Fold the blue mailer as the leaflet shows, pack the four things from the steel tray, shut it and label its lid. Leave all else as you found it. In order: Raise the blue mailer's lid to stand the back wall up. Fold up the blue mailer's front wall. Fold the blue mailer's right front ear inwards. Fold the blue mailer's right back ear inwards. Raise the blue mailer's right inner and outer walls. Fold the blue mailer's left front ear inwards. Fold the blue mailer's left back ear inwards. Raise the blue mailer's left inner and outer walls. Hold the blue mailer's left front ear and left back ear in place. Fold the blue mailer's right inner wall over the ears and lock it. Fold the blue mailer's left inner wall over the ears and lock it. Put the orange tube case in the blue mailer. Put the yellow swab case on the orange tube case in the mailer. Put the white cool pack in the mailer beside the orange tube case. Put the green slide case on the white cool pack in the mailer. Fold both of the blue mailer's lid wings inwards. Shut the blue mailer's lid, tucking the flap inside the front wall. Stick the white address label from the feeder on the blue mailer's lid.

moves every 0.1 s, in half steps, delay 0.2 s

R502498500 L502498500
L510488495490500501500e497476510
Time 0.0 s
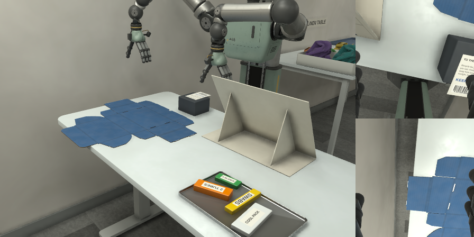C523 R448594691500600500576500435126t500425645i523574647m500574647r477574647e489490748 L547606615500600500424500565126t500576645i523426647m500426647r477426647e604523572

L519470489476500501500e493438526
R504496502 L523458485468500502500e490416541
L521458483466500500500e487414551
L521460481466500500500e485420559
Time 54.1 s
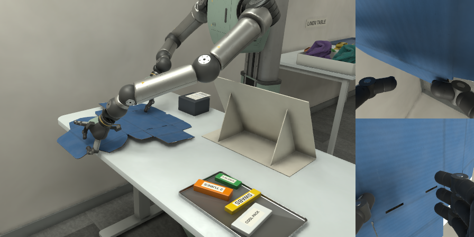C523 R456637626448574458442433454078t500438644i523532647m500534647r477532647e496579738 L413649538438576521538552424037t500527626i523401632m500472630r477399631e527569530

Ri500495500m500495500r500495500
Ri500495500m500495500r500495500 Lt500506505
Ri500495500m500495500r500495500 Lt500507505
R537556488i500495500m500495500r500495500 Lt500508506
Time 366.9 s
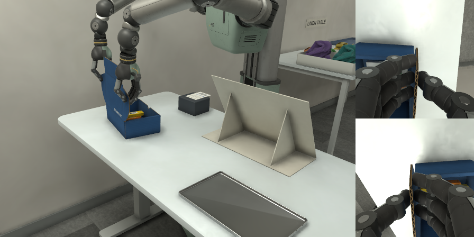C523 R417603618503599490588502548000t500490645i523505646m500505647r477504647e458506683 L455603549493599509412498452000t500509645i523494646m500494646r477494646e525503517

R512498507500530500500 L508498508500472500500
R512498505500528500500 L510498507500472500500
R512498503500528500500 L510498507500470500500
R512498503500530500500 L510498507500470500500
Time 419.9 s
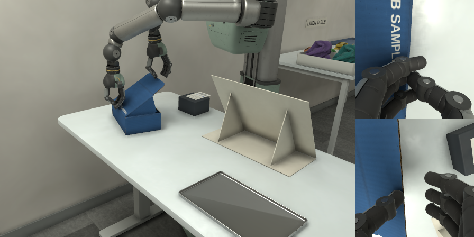C523 R483597616513599506588486545026t500477645i523521647m500521647r477521647e463492678 L434627595500600500408500461000t500499642i523504643m500490649r477502643e497521569

hold
hold
hold
hold
Rt500500501
hold
hold
hold
L506510500
L506508500
hold
hold
Rt500501499
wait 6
Rt500499500
hold
hold
hold
Rt500500501
hold
hold
hold
hold
hold
R504500500
R508508502498504502500
R514516501498506504500
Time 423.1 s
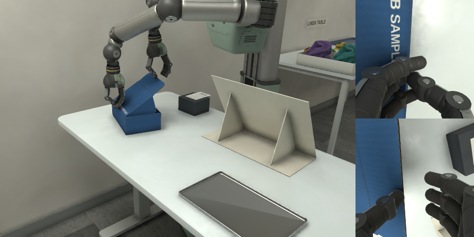C523 R483596616513599506588486545026t500477645i523521647m500521647r477521647e463492678 L434627595500600500408500461000t500499642i523504643m500490649r477502643e497521569

R516518501498506504500t500500499
R514518501498506504500 L506510500
R514520503498506504500 L506508500
R514522503498502504500
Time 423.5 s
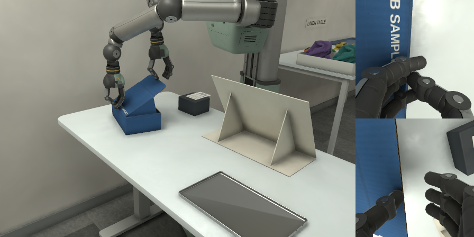C523 R485599617511599504590488542026t500477645i523521647m500521647r477521647e462494678 L434627595500600500408500461000t500499642i523504643m500490649r477502643e497521569

R512522501
R512522501500500504500
R510522501498500504500
R510522503498500504500
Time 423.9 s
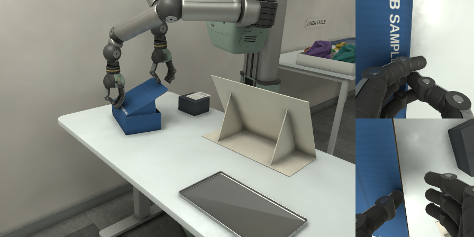C523 R487604617508600503591491540026t500477645i523521647m500521647r477521647e462497677 L434627595500600500408500461000t500499642i523504643m500490649r477502643e497521569

R510522503498500504500
R512522501498500504500t500500501
R510522501498500504500e499510490
R508522504
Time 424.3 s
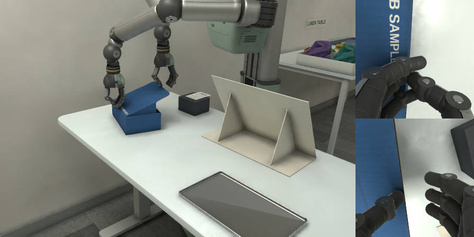C523 R489609618505600502591495540026t500477644i523521647m500521647r477521647e461500675 L434627595500600500408500461000t500499642i523504643m500489649r477502643e497521569

R506520504498500504500
R506520504 Lt500492495
R506522504498500504500 L506510500
R506522502498500504500 Lt500491495
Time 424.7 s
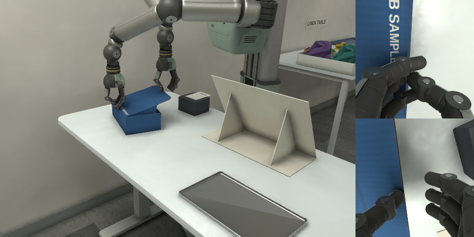C523 R491613618503600501592497540026t500477645i523521647m500521647r477521647e461502673 L434627595500600500408500461000t500499642i523504643m500489649r477502643e497522569

R506522502498500504500 Lt500490494i500501500m500517493r500501500
R504522502 L504508500t500489494
R504524502498500504500
R504524502 Lt500491495m500516494
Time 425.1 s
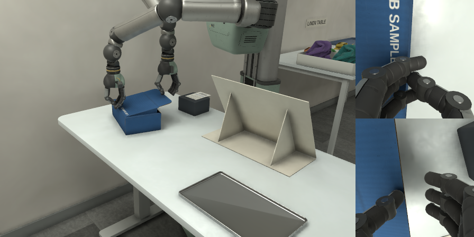C523 R492619619499600499592501540026t500477645i523521647m500521647r477521647e460506671 L434627595500600500408500461000t500499641i523504643m500490649r477502643e497522569

R506522500498500504500t500500499 Lt500493496i500499500m500515494r500499500
R504522500498500504500
R504524502498500504500
R500524502498500504500 Lt500490495i500501500m500517494r500501500
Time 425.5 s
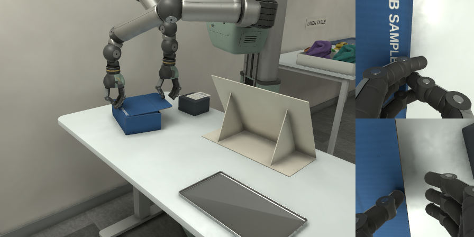C523 R492624619496600498592504540026t500477645i523521647m500521647r477521647e460510669 L434627595500600500408500461000t500499641i523505643m500489649r477503643e497522569

R500524500498500504500e501514488 Lt500489494m500517493
R502524500498500506500
R502524502496500508500t500500501 L506510500t500494497i500498501m500514494r500498501
R500524502496500508500 Lt500496498i500497501m500513495r500497501
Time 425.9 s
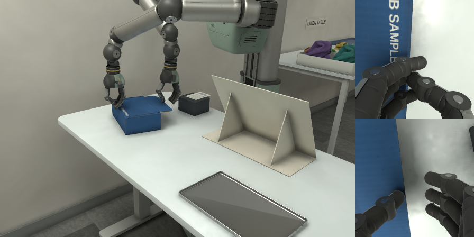C523 R492628619494600497591507540025t500478644i523521647m500521647r477521647e460513667 L434627595500600500408500461000t500499641i523504643m500489649r477502643e497522569

R498526502497500510500t500500501
R498526500495500512500 L504508500t500492496i500499500m500515494r500500499
R498518500 Lt500489494i500502499m500516494r500502499
R500508500 Lt500488493i500503498m500517493r500503498
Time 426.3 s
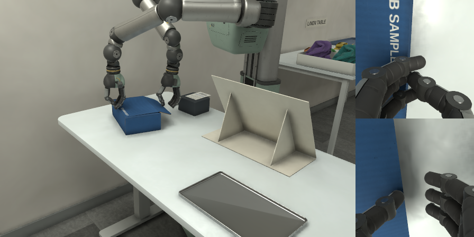C523 R492634619486599493590515540025t500478644i523521647m500521647r477521647e460517664 L434627595500600500408500461000t500500642i523503644m500490649r477501644e497522569

Rt500499501 Lr500502499
Lt500490494i500501499m500516493r500501500
Lt500489494i500501500m500517493r500501500
Rt500498501 Lm500518493
